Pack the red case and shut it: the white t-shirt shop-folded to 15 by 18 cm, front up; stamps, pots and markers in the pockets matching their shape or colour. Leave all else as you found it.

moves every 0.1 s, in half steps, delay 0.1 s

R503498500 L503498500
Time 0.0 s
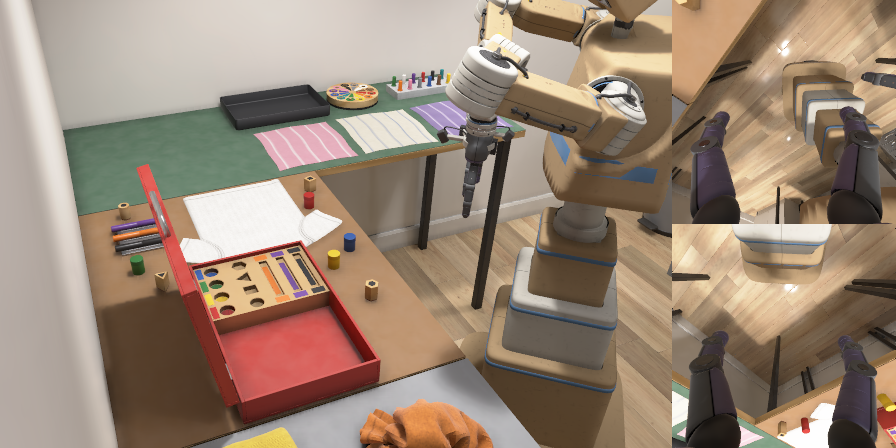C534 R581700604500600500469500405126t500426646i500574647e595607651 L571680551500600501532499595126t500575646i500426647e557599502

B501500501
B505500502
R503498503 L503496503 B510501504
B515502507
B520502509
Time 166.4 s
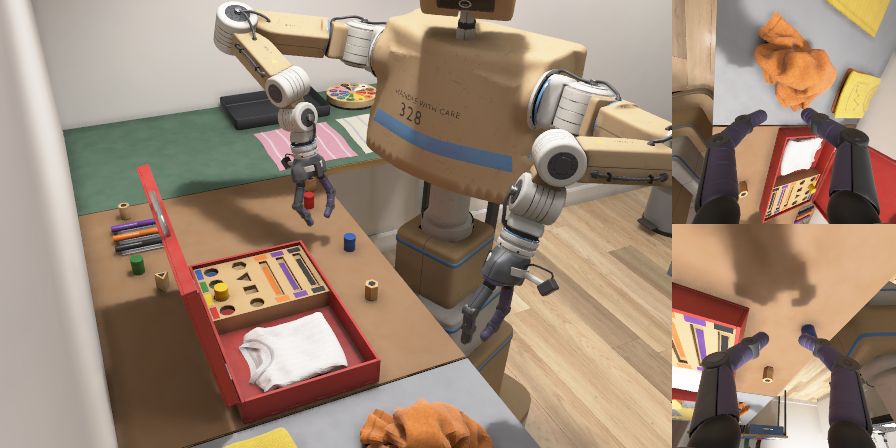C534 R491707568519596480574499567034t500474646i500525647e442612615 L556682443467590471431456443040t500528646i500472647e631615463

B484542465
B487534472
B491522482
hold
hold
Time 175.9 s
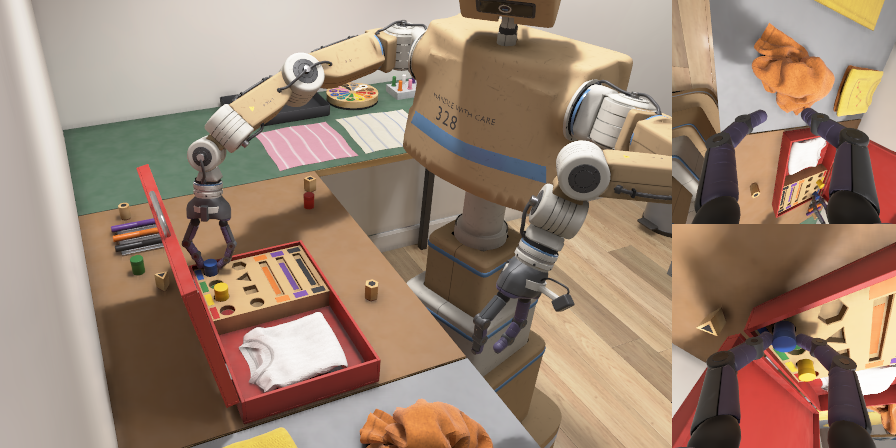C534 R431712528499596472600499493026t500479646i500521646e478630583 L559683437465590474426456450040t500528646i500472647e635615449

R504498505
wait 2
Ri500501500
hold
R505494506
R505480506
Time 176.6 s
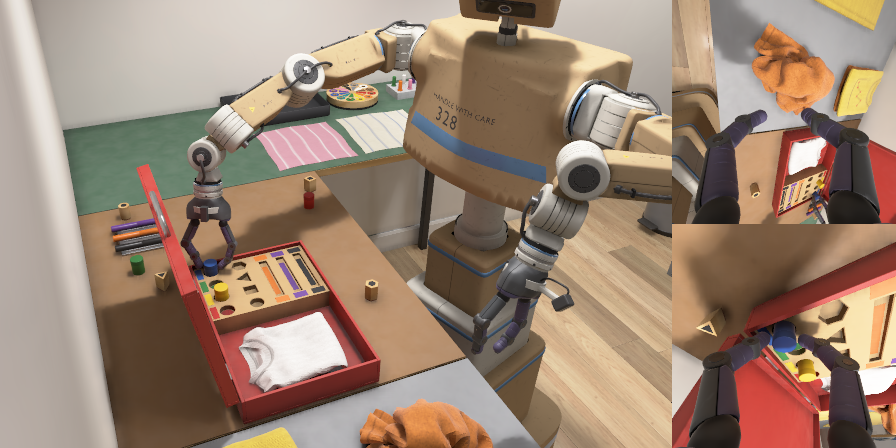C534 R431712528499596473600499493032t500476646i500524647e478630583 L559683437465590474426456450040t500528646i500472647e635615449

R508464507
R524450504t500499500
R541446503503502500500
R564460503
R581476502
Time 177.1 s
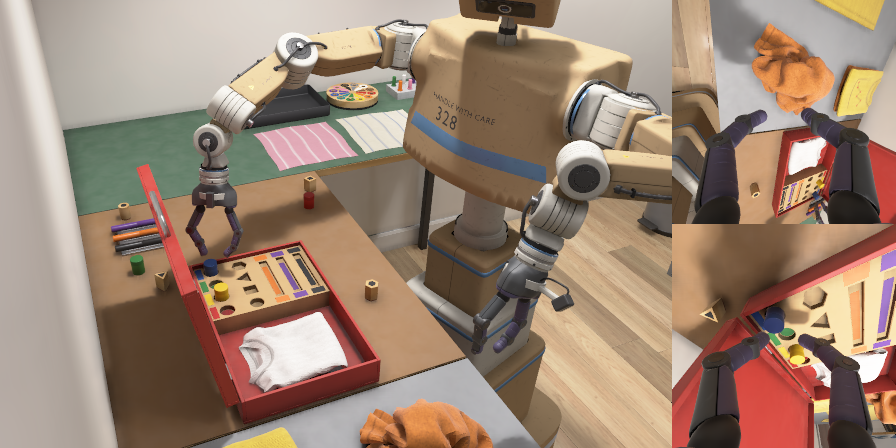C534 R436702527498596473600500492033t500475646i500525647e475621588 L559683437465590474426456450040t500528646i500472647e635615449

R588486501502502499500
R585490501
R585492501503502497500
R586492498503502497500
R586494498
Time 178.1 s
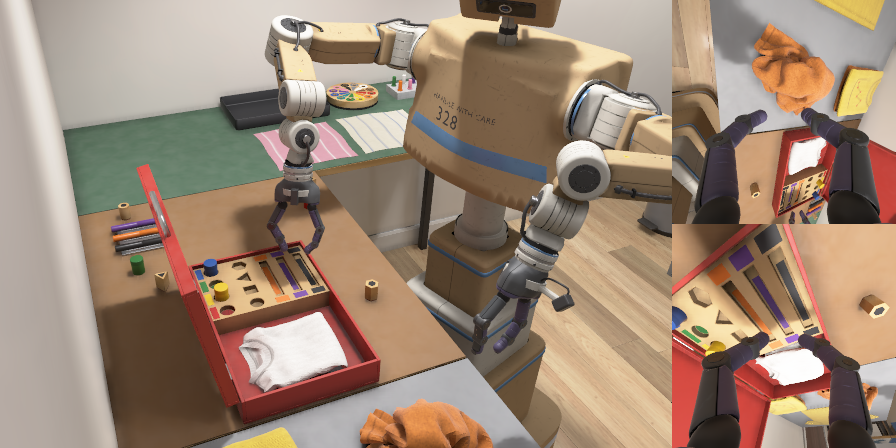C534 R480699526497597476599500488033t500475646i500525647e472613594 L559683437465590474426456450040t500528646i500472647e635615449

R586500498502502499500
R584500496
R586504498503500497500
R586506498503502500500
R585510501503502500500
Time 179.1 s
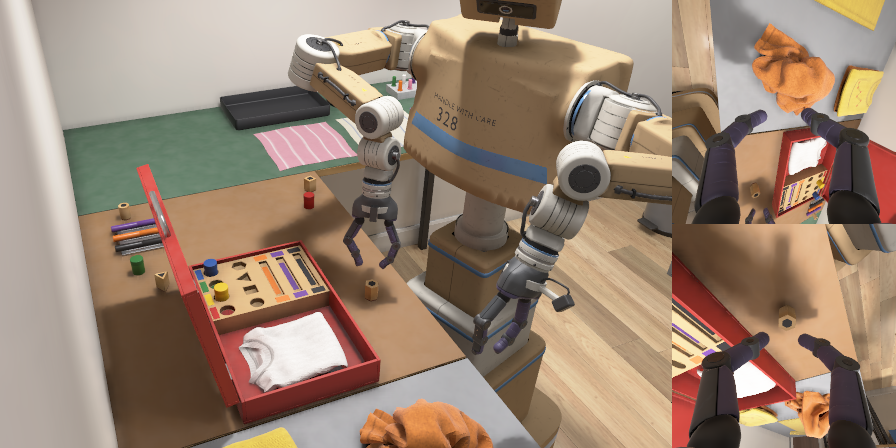C534 R518707524497598479599500485033t500475646i500525647e486617575 L559683437465590474426456450040t500528646i500472647e635615449

R505516503e505516493
Re499504498
hold
hold
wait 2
R498496501
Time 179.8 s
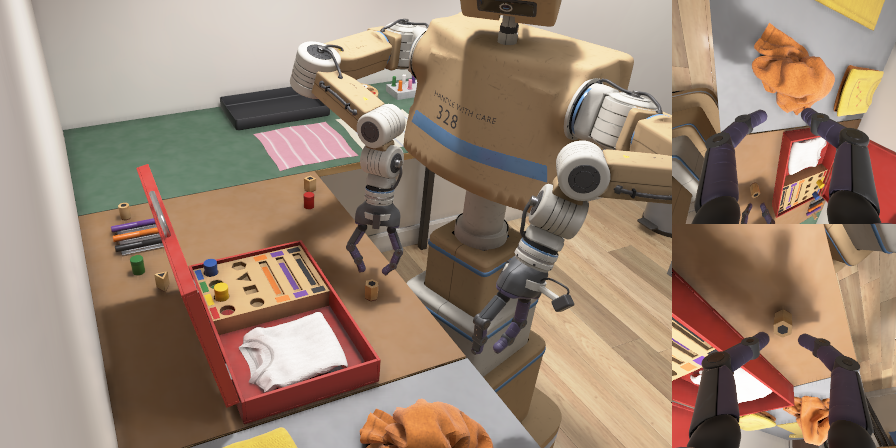C534 R519711524497598479599500485033t500475646i500525647e487620573 L559683437465590474426456450040t500528646i500472647e635614449

R497498500
R497498500
hold
hold
hold
R500502503t500497500i500503500
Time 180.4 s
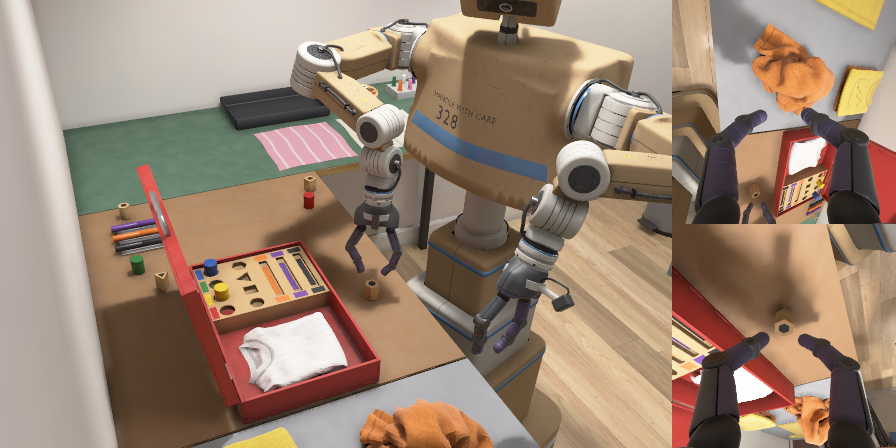C534 R518711523497598479599500485033t500475646i500525647e487620573 L559683437465590474426456450040t500528646i500472647e635614449

R498508501
R498516501i500503500
R501520502
R501522502
R500522500
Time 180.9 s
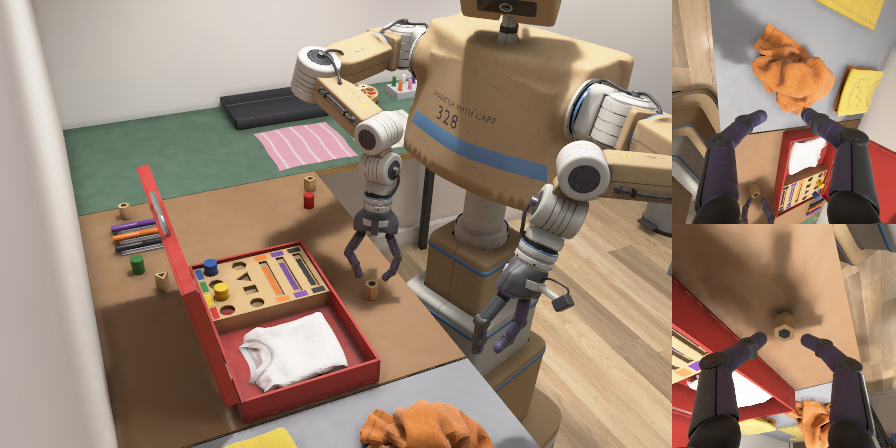C534 R518715523497598480599500485039t500472646i500528647e487623573 L559683437465590474426456450040t500528646i500472647e635614449

R500520500
R500516500
R500512500
R500510500
hold
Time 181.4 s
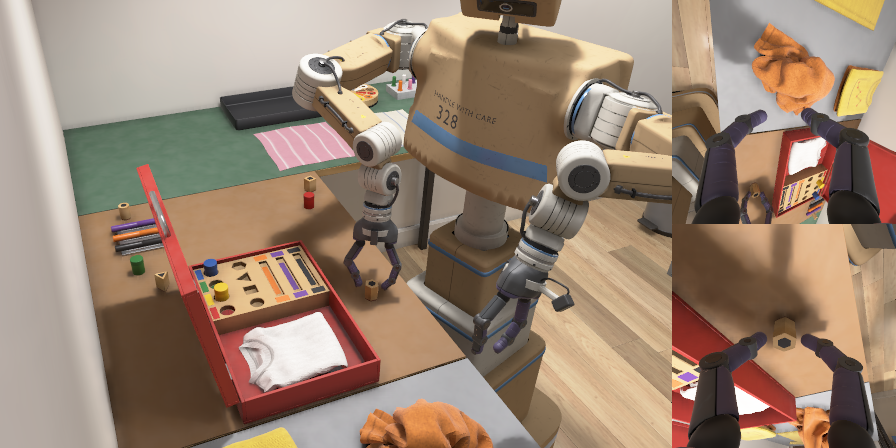C534 R518720522497598480599500485040t500472646i500528647e488627572 L559683437465590474426456450040t500528646i500472647e635614449

hold
hold
Rt500505500i500495500
hold
Rt500505500i500495500
Rt500505500i500495500
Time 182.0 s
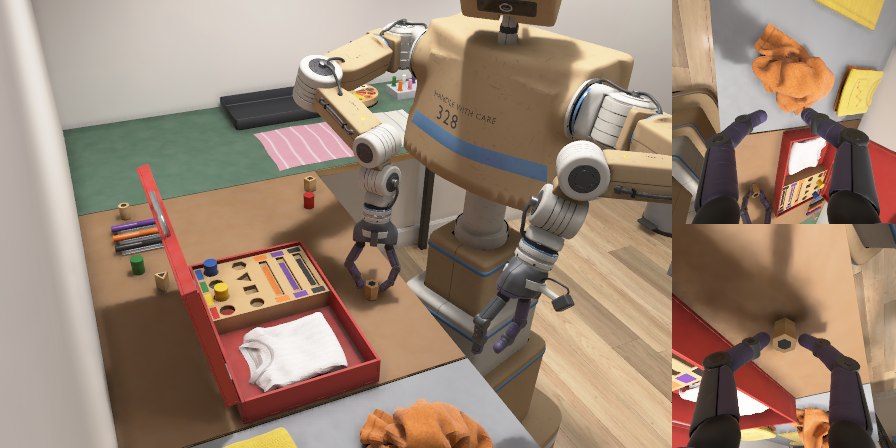C534 R518720522497598479599500485031t500476646i500524647e488627572 L559683437465590474426456450040t500528646i500472647e635614449

Rt500505500i500495500
Rt500505500i500495500
Rt500501499i500497499
Rt500505498i500491497
Rt500509496i500485494
Rt500511496i500484494
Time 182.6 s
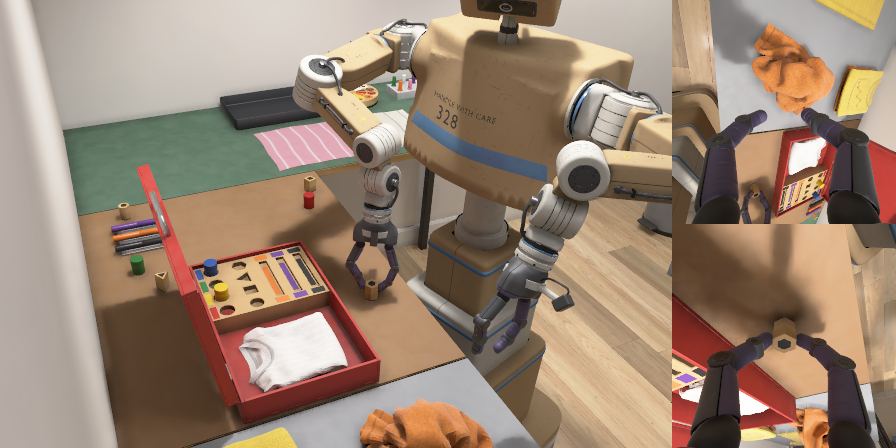C534 R518720522497598479599500485024t500480646i500520647e488627572 L559683437465590474426456450040t500528646i500472647e635614449

hold
hold
R500482503
R498464504
R495444504
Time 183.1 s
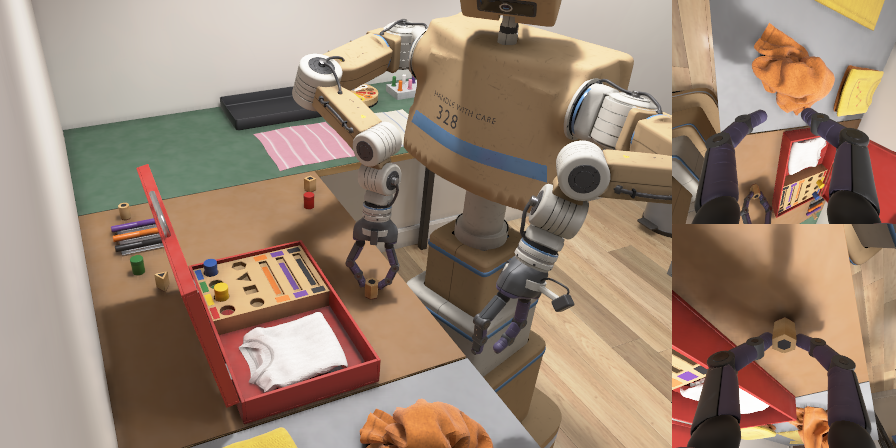C534 R518718522497598479599500485022t500481645i500519646e488627572 L559683437465590474426456450040t500528646i500472647e635614449

R494430505
R481428508
R465434510
R448454511
R433470513502498499500
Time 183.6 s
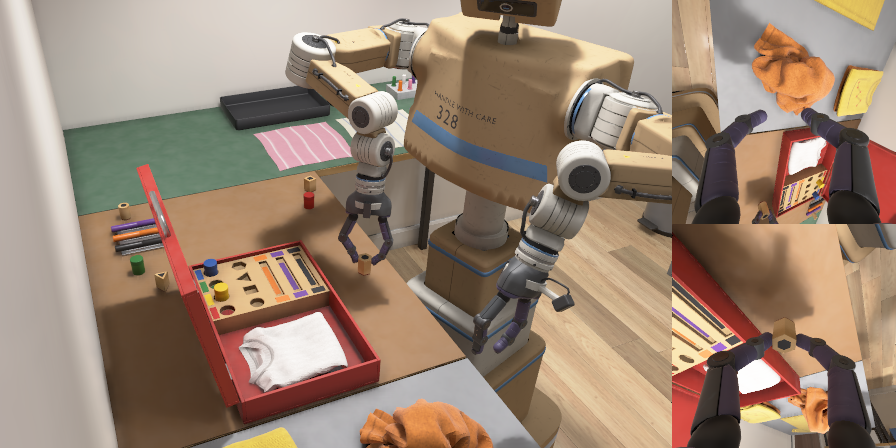C534 R512702523497598479599500485022t500481645i500519646e484616576 L559683437464590474426456450040t500528646i500472647e635614449

R426484513e470484539
R422488514
R423490513
R424492515
R423496516498498501500
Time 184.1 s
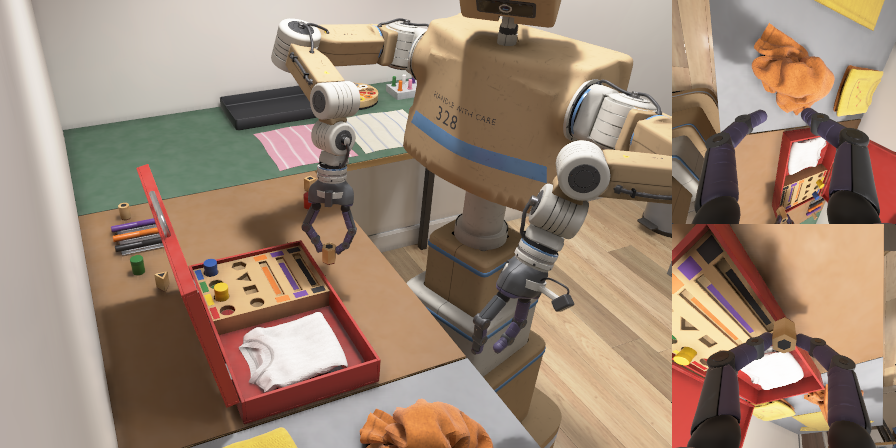C534 R493699526498598480599499486022t500481645i500519646e476613587 L559683437464590474426456450040t500528646i500472647e635615449

R424498517
R424498517
R424498515
R422498514
R423498516
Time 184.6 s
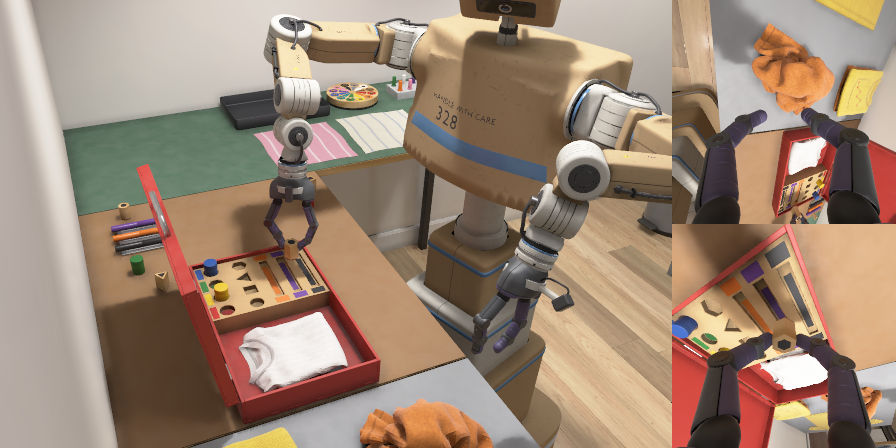C534 R473699529498598479599499487022t500481645i500519646e472613595 L559683437464590474426456450040t500528646i500472647e635615449

R426500516
R426502516
R426502513500498503500
R426506513
R439516511
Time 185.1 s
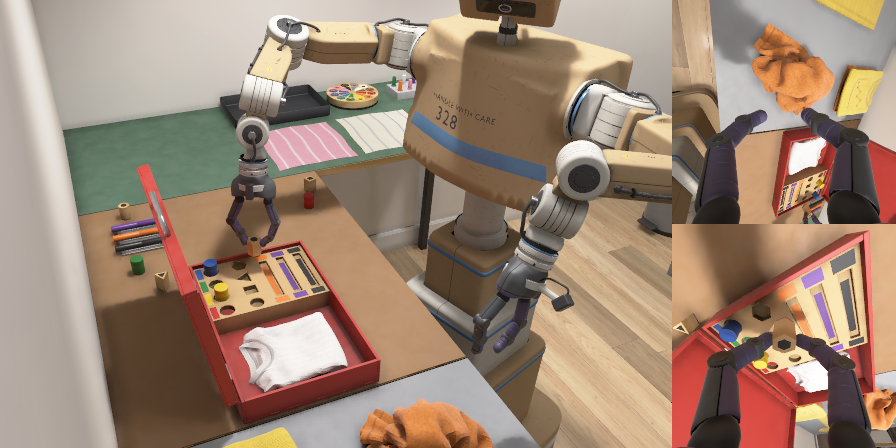C534 R453700532498598480599500488022t500481645i500519646e470614598 L559683437465590474426456450040t500528646i500472647e635615449

R456528510
R478530508
R495526504500500500500
R503514503
hold
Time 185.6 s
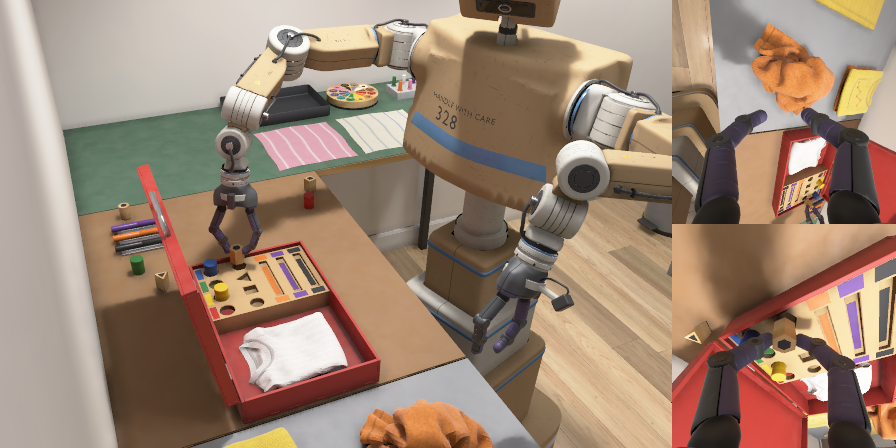C534 R445707534498598480599500488022t500481645i500519646e471619595 L559683437465590474426456450040t500528646i500472647e635615449

hold
hold
R503498503
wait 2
R504498505
hold
R503498503
hold
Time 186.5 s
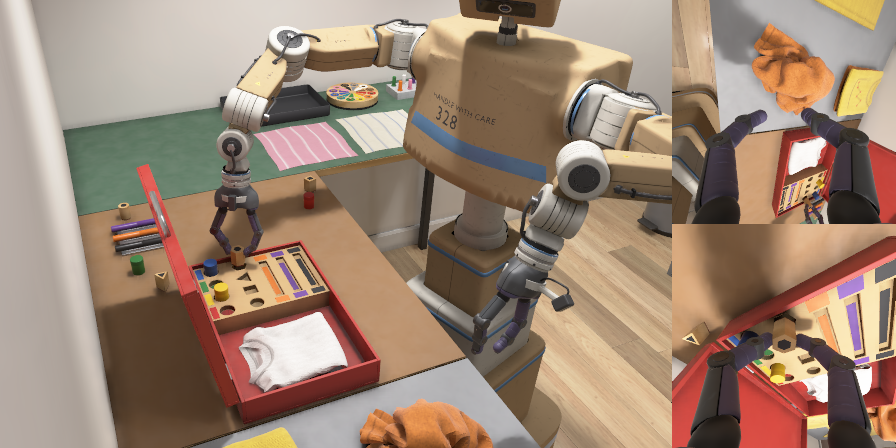C534 R446707534498598480599500488022t500481645i500519646e471620595 L559683437465590474426456450040t500528646i500472647e635615449

hold
R503500503
R503504503
R501506502
R500508503
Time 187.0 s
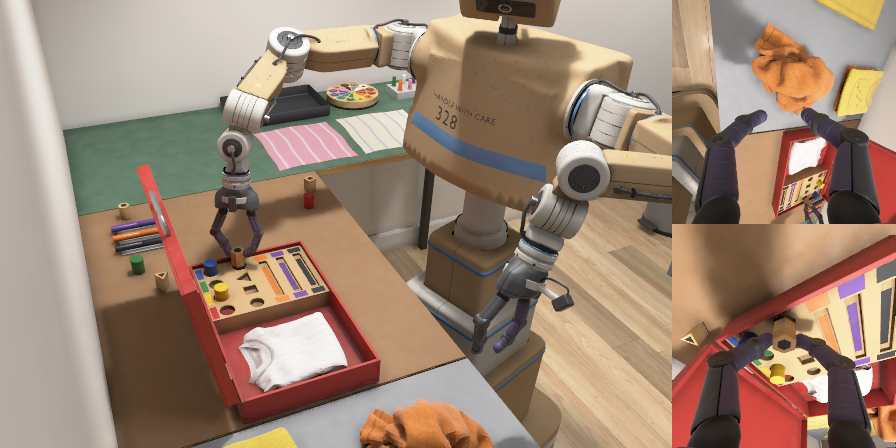C534 R446708533498598480599500488022t500481645i500519646e471620595 L559683437465590474426456450040t500528646i500472647e635615449

R501512504
R501512504
R503510503
R503506503
R501502504
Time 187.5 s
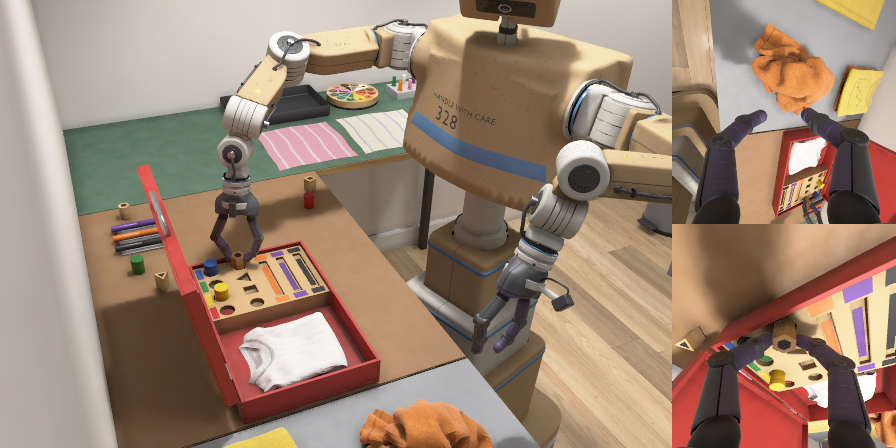C534 R446711533498598480599500488022t500481645i500519646e471622594 L559683437465590474426456450040t500528646i500472647e635615449

hold
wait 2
Rt500505499i500492498
Rt500499500i500499500
Rt500498500i500502500
Rt500497500i500504500
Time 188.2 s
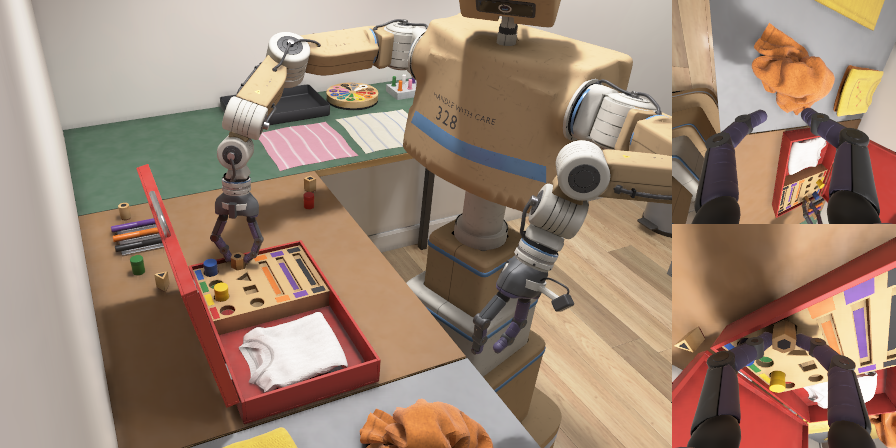C534 R445712533498598480599500488023t500480646i500520646e471623594 L559683437465590474426456450040t500528646i500472647e635615449

hold
hold
Rt500498500
Ri500501500
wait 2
R503488503
R504472502
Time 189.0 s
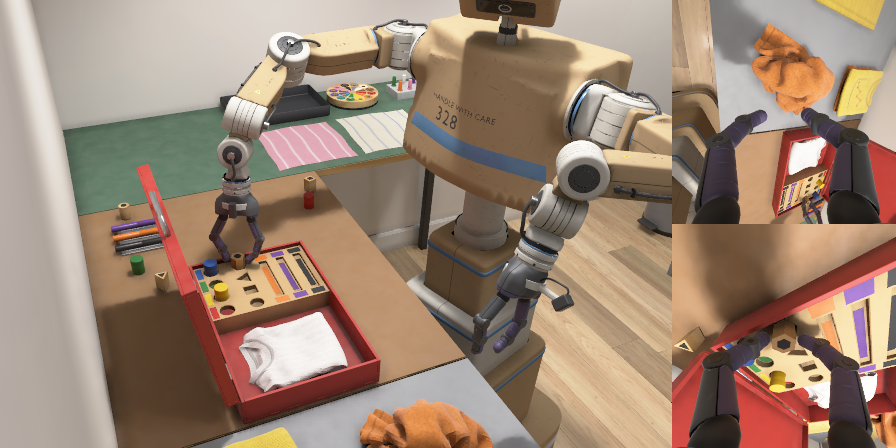C534 R445712533498598480599500488032t500475646i500524646e471623594 L559683437465590474426456450040t500528646i500472647e635615449

R506456511497496500500
R511446530496490498500e486458540
R517452553496484498500
R525468572496478498500
R530482579495476497500
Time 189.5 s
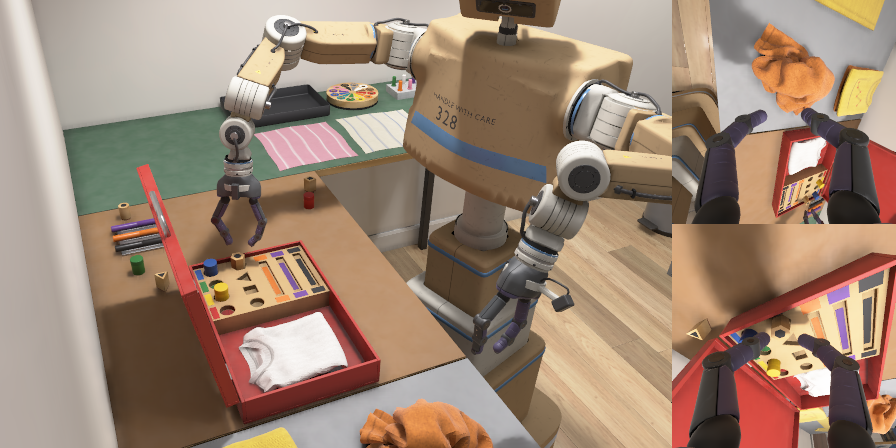C534 R447702538499597478600500494032t500475646i500524646e468615603 L559683437464590474426456450040t500528646i500472647e635615449

R532488582495476497500
R534492580495476497500
R534494580495476497500
R534496580495476497500
R531496580495478497500
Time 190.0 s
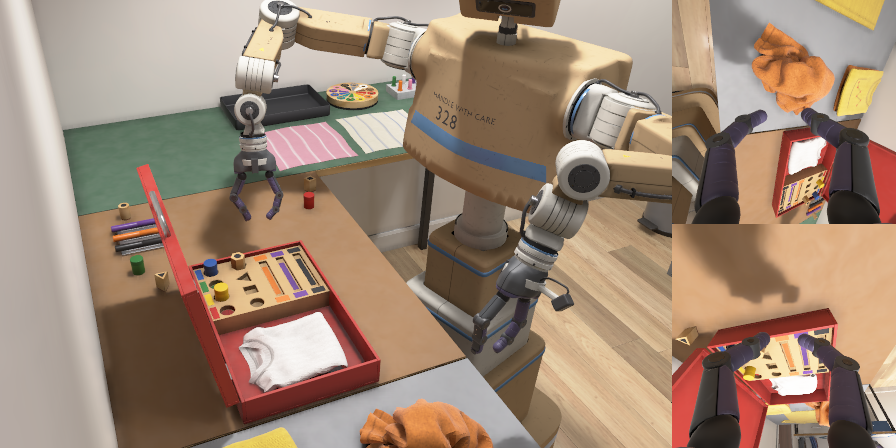C534 R456699559506596473599499516032t500475646i500524646e464613628 L559683437464590474426456450040t500528646i500472647e635615449

R530496581495478497500
R530498581495478497500
R531500580495478497500
R533502579496480498500
R532502582496482498500
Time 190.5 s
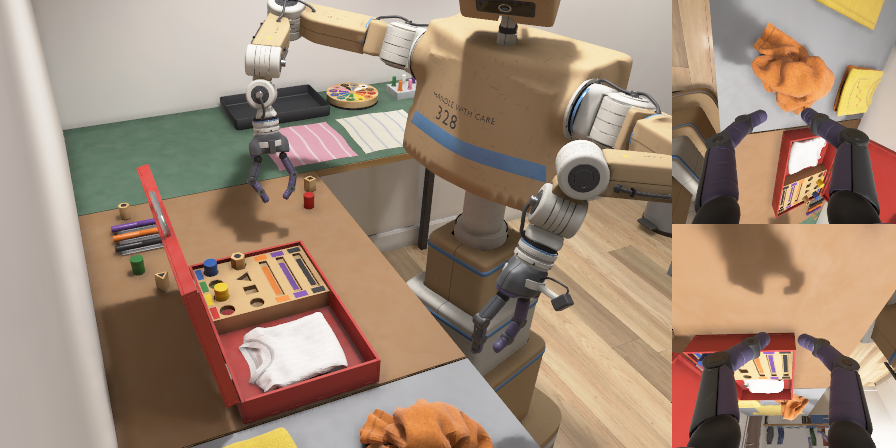C534 R464699579513594470594498535032t500475646i500524646e468616651 L559682438465590474426456450040t500528646i500472647e635615449

R531502580496482498500
R531504580496482498500
R532508585497480497500
R532510582497480497500
R533514576495478497500
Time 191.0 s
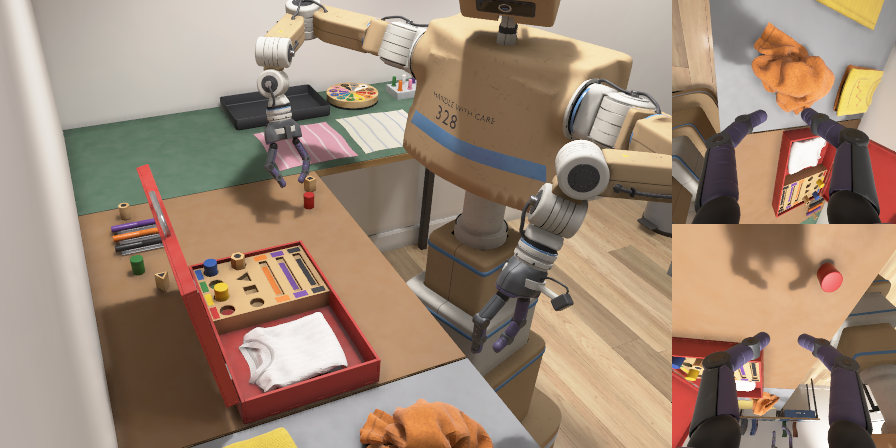C534 R472700600519593468587499550032t500475646i500524646e478622671 L559682438465590474426456450040t500528646i500472647e635615449

R529522564496480498500
R523534548497486500500
R517538530499492498500
R511534517500494500500
R505522509
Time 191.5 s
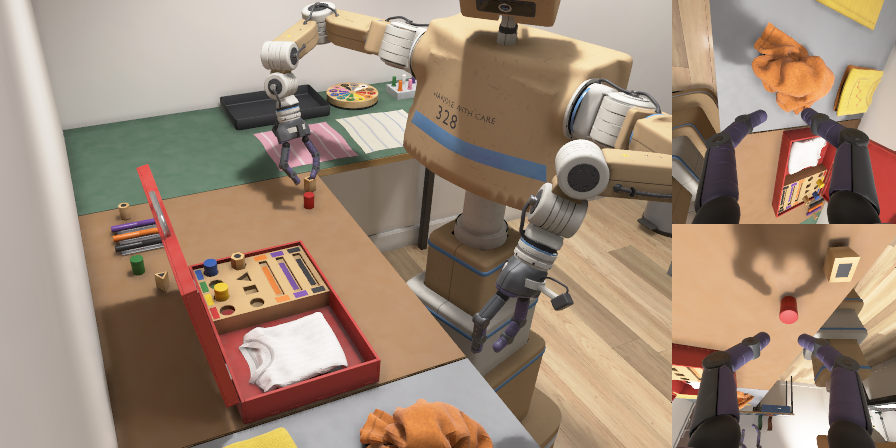C534 R478708615525591468579500562032t500475646i500524646e487628681 L559682438465590474426456450040t500528646i500472647e635615449

R504510505
hold
hold
hold
hold
hold
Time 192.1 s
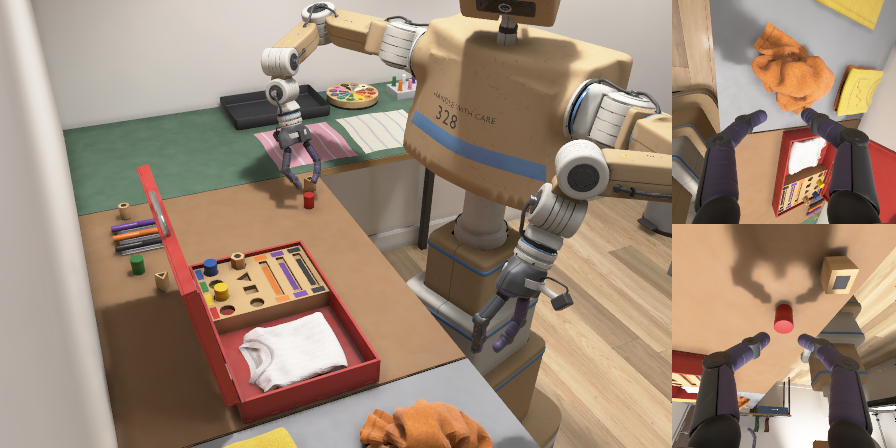C534 R479711616525592469578500563032t500475646i500524646e487628681 L559682438465590474426456450040t500528646i500472647e635615449

R500496497
R502496496
hold
R503496500
hold
Rt500495500i500505500
R503502500
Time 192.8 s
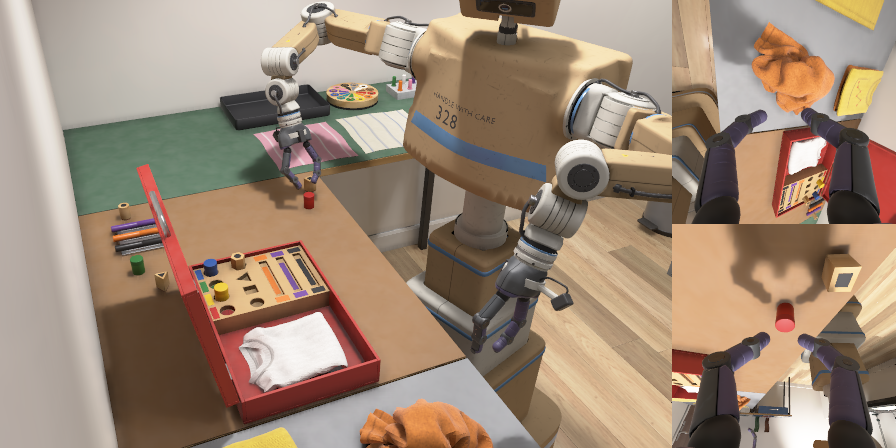C534 R479711615525592469578500563032t500475646i500524646e487628681 L559682438465590474426456450040t500528646i500472647e635615449

R504508499
R504514499
R506520498
R506522498
R504520499
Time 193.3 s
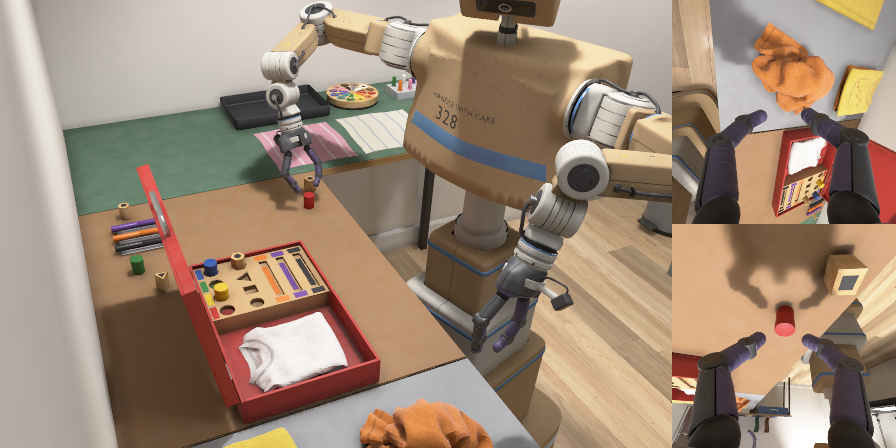C534 R479714615525592469578500563042t500470646i500529647e486628680 L559682438465590474426456450040t500528646i500472647e635615449

R504518499
R506516498
R504512499500500500500
R503508500
R503504500
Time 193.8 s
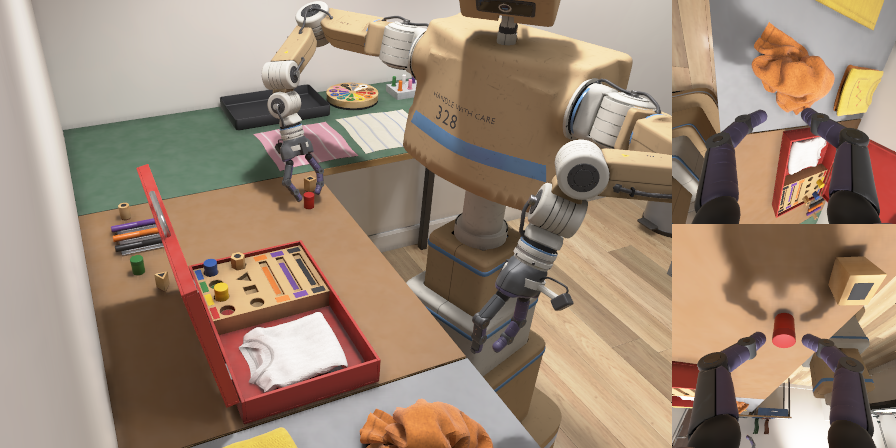C534 R480719614526592469578500563042t500470646i500529647e484628678 L559682438465590474426456450040t500528646i500472647e635615449

hold
hold
hold
Rt500504500i500495500
hold
Rt500504500i500495500
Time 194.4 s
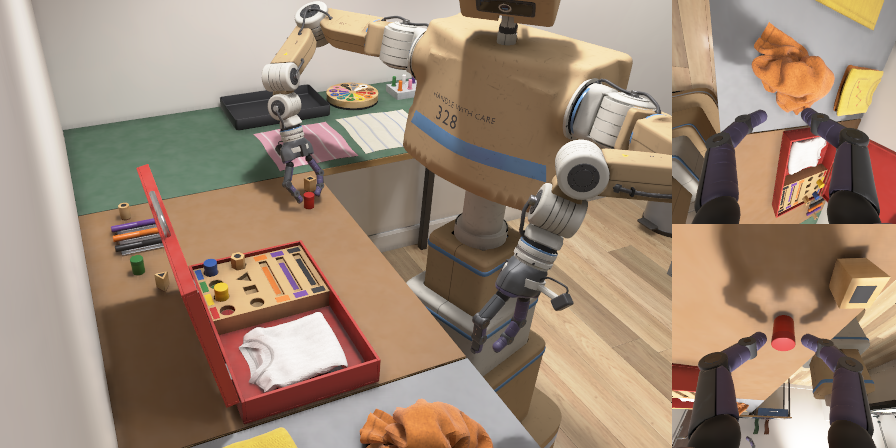C534 R480720614526591469578500563038t500473646i500527647e484628678 L559682438465590474426456450040t500528646i500472647e635615449

Rt500504500i500495500
Rt500504500i500495500
Rt500504500i500495500
Rt500504500i500495500
Rt500501500i500499500
Rt500504498i500493497
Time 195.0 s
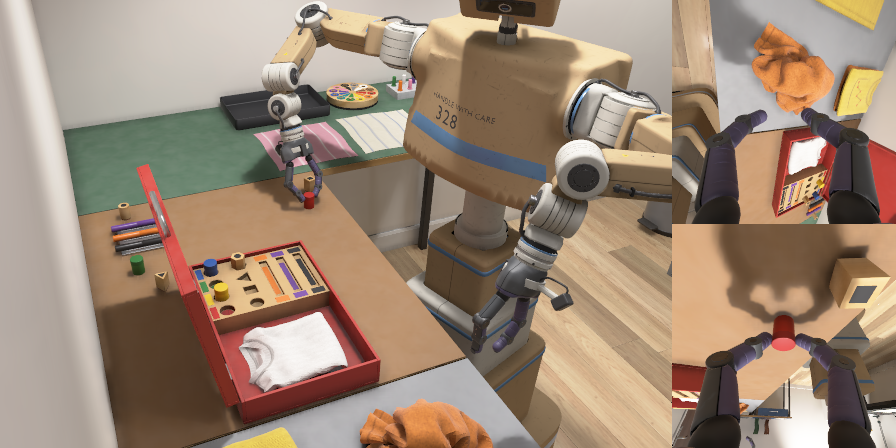C534 R480720614526591469578500563025t500478646i500520647e484628678 L559682438465590474426456450040t500528646i500472647e635615449

Rt500508497i500487495
Rt500511496i500484494
hold
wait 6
R503480500
R502462499
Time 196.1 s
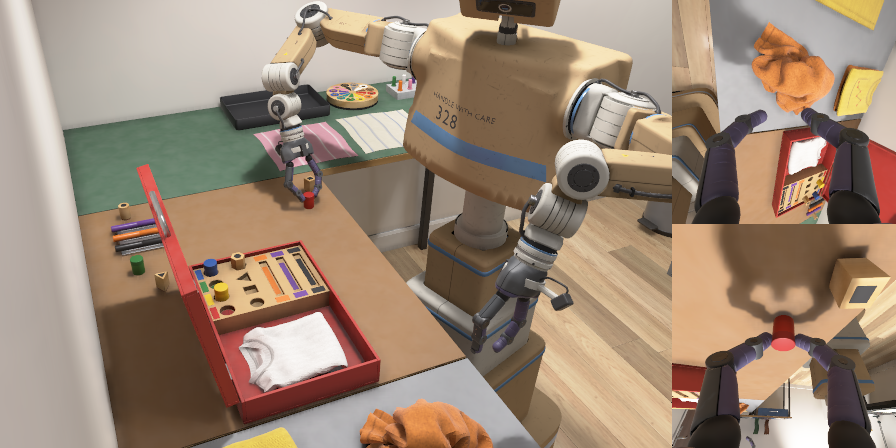C534 R480720614526591469578500563023t500479645i500519646e484628678 L559682438465590474426456450040t500528646i500472647e635615449

R503440497500504500500e513494516
R503424495500506500500
R501420489500508500500
R497426477500512500500
R491448453500518497500
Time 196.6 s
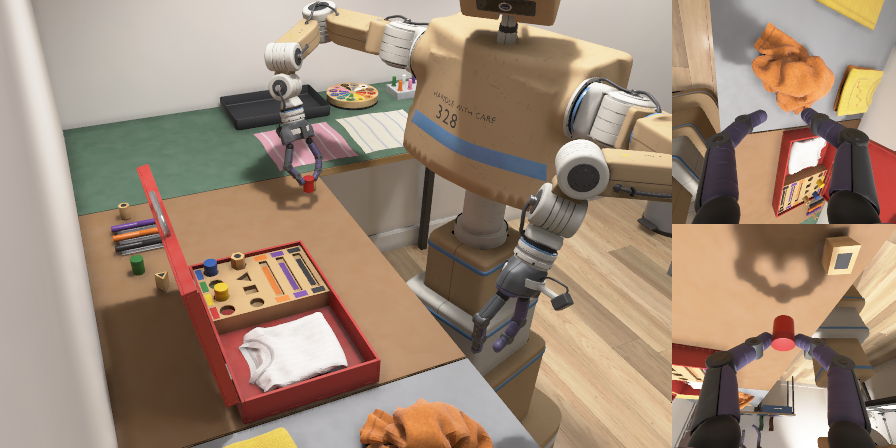C534 R480705613524592467580501560023t500479645i500519646e488627682 L559682438465590474426456450040t500528646i500472647e635614449

R484470433500522497500
R484484423499520498500e453488451
R488488422500518500500e455498447 Le496504498
R491490422500516500500e454500440
R492490419498516501500e454500437
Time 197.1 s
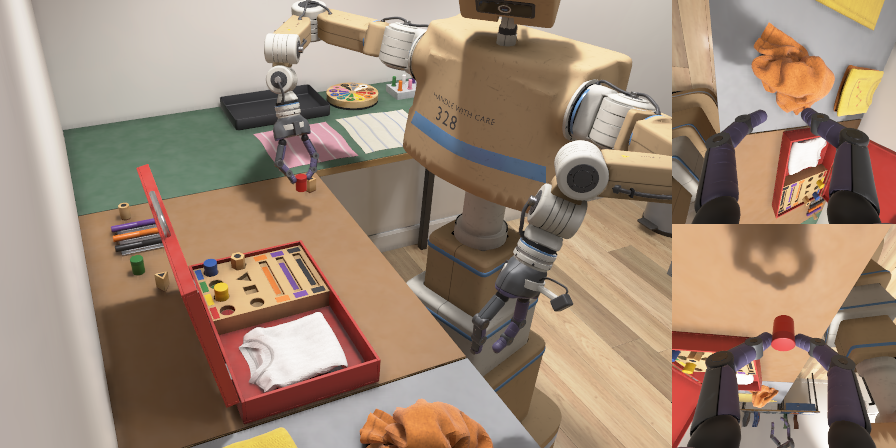C534 R476698597519592464589500545023t500479645i500519646e479625673 L558683438465590474426456450040t500528646i500472647e635615449

R487492420498516501500e460496435
R488494425498516501500
R488494425498516501500
R490494424498514501500
R490496424500514500500
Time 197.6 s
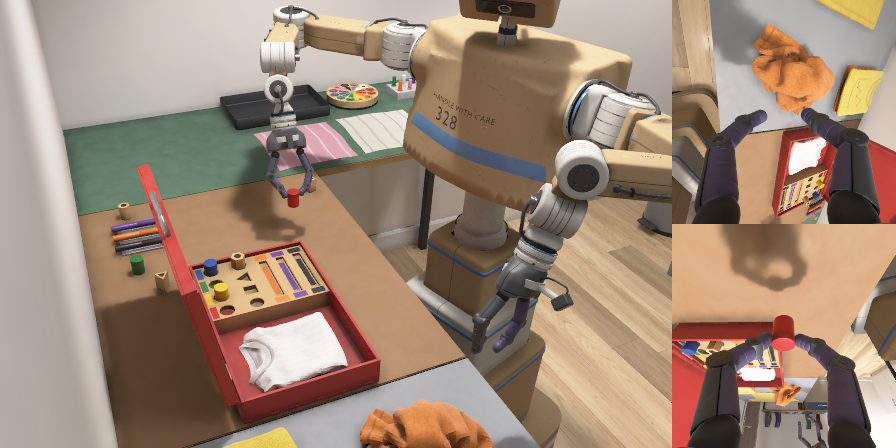C534 R473697576513591462595500532023t500479645i500519646e469624656 L559683438465590474426456450040t500528646i500472647e635615449

R487496420500516500500
R484496423498518501500
R480496421498518501500
R481498425498518501500
R481498425498518501500
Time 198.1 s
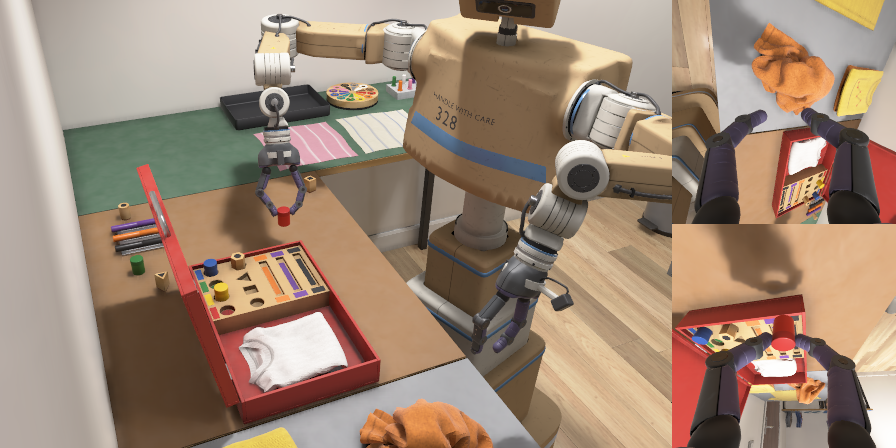C534 R468696555508591460598499519023t500479645i500519646e464624637 L559683437465590474426456450040t500528646i500472647e635615449

R481496425498518501500
R480496424500518503500
R477496426500516503500
R475496428498516501500
R472496427498518501500
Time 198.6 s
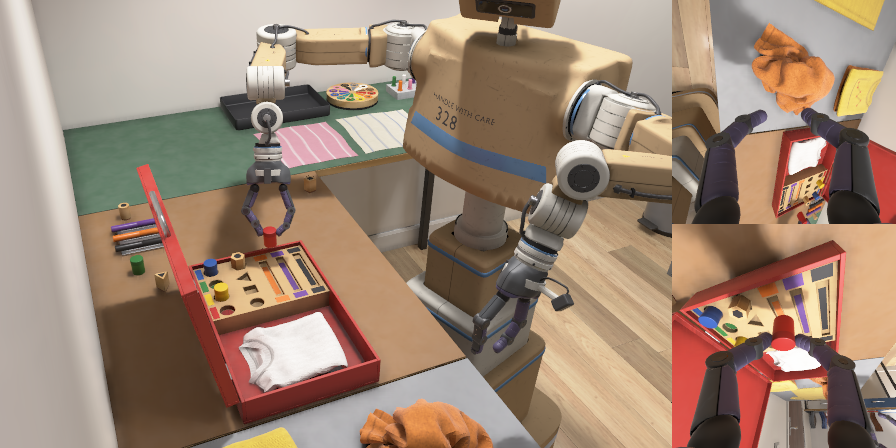C534 R462696535502592460600499503023t500479645i500519646e464624617 L559683437465590474426456450040t500528646i500472647e635615449

R471498429498518501500
R469496427498518501500
R469496430498516501500
R466498432500514503500
R464502436500512503500
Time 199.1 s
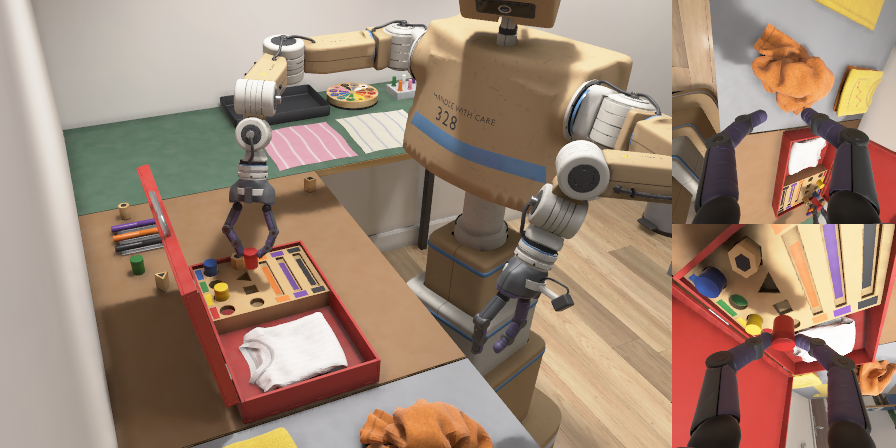C534 R454696515496592460599499488023t500479645i500519646e470624596 L559683437465590474426456450040t500528646i500472647e635615449

R470502450500510503500
R477506465498508501500e567508418
R478510469498508501500e577520420
R479506468497506503500e573538434
R486514470498502504500e545548464
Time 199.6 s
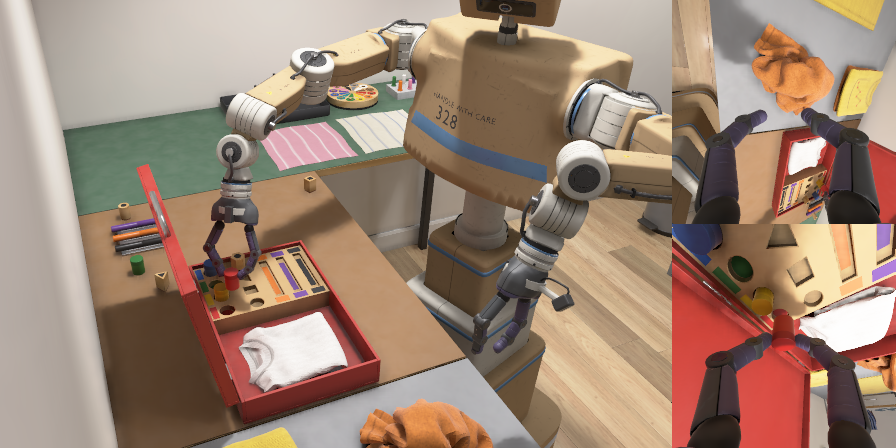C534 R447699502493592461598498479023t500479645i500519646e486625574 L559682437464590474426456450040t500528646i500472647e635614449

R496530483e514540492
R502540499e498530504
R503532507e493518508
hold
R503502507
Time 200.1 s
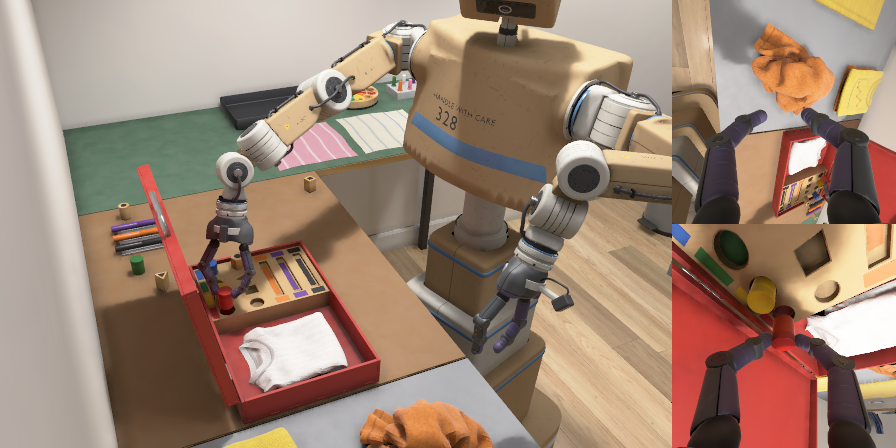C534 R445706497492592461598500479023t500479645i500519646e491633570 L559683437465590474426456450040t500528646i500472647e635615449

R503498507498500501500
R503498507
hold
hold
hold
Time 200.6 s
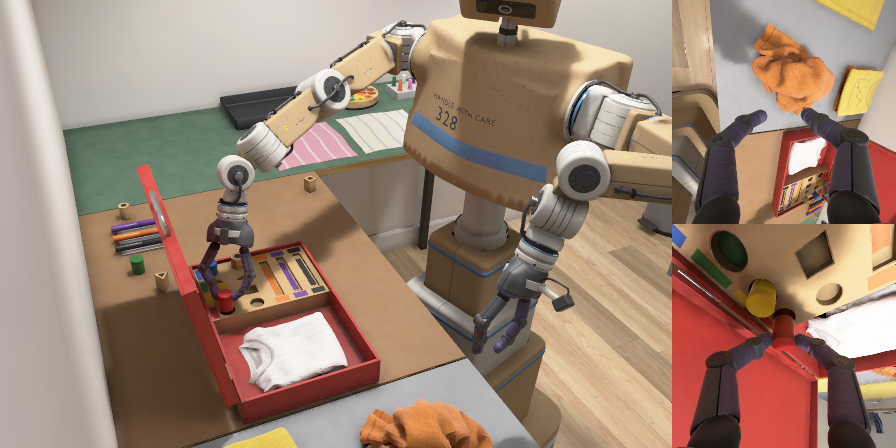C534 R445707497491591460598500479023t500479645i500519646e491633570 L559683437465590474426456450040t500528646i500472647e635615449

hold
R505496509
R503496510
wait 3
R505500509
R505502509
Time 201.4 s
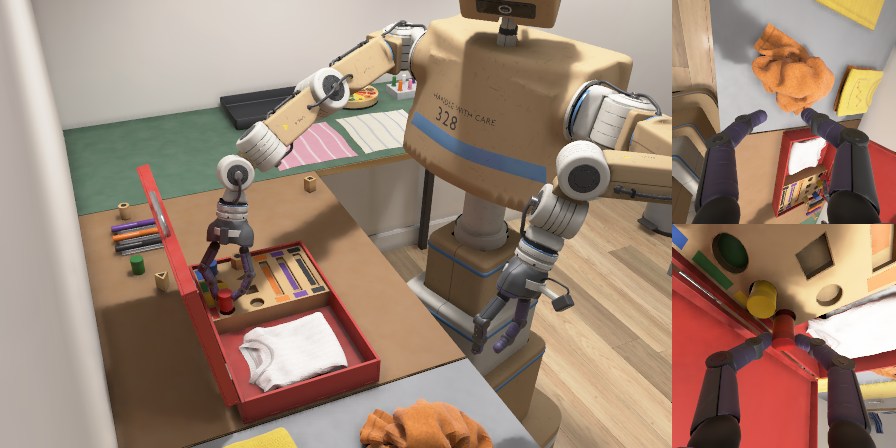C534 R445707497491591460598500479023t500479645i500519646e490633571 L559683437465590474426456450040t500528646i500472647e635615449

R505506509
R505508509
hold
R503498507499500498500
hold
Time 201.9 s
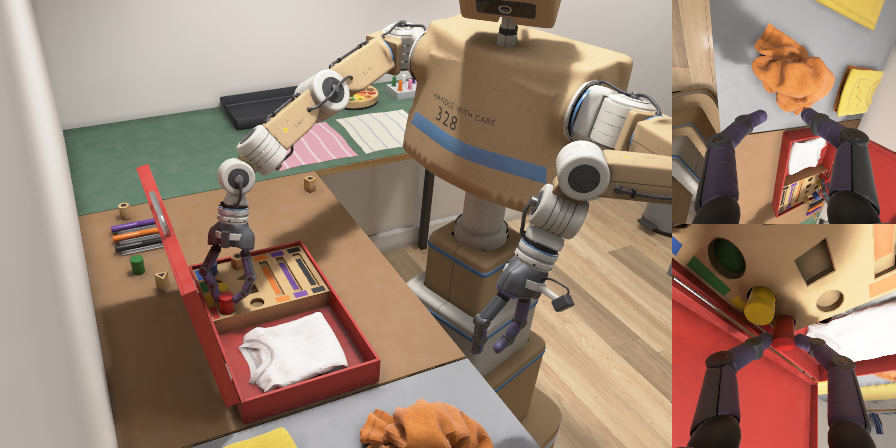C534 R445709497491591460598500479023t500479645i500519646e490634571 L559683437465590474426456450040t500528646i500472647e635615449

R503496507500500500500
hold
hold
hold
hold
R506482508
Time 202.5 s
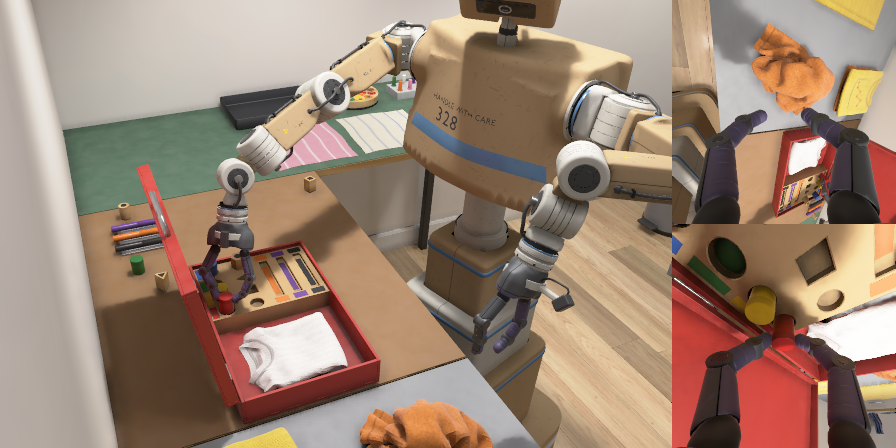C534 R445709497492591460598500479023t500479645i500519646e491635571 L559683437465590474426456450040t500528646i500472647e635615449

R507472505
R505474506
hold
R503496507
R503502507
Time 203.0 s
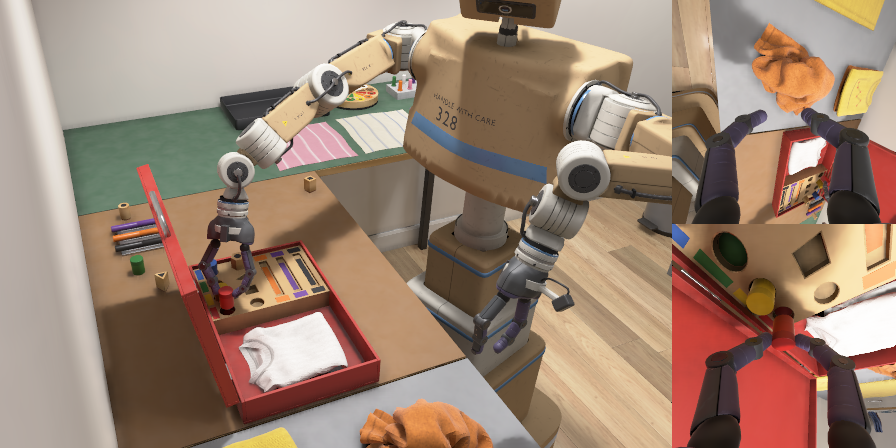C534 R445706497492591460598500479023t500479645i500519646e490631571 L559683437464590474426456450040t500528646i500472647e635615449

R503504507
R503504507
R503504507
R503504507
R503504507
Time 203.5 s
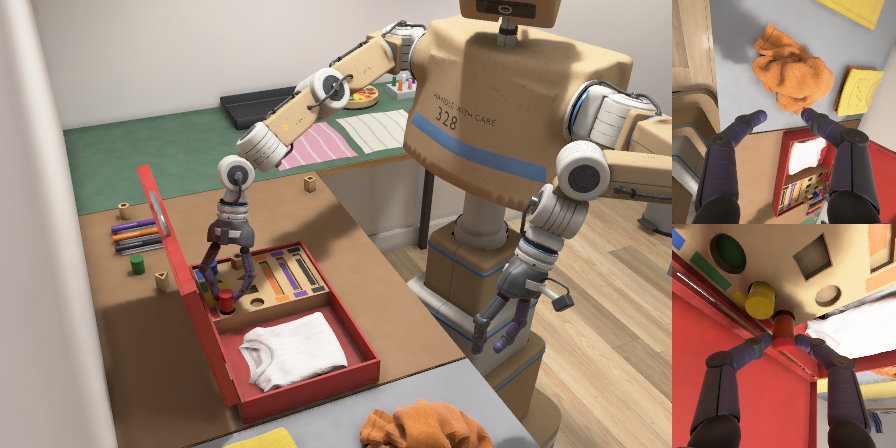C534 R445707497492591460598500479023t500479645i500519646e490633570 L559683437465590474426456450040t500528646i500472647e635615449

R503504507
R505502509
R506500508
hold
hold
